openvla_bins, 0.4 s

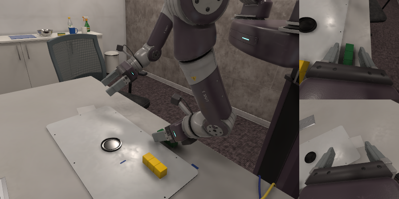R -165 -51 761, -78 63 -3, -37 -42 83, 94. L 49 110 636, -52 28 81, 76 -27 59, 62. Camera 1132, 3 -90 -44

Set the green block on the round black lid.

128 128 128 128 128 128 255 127 130 130 129 127 127 60
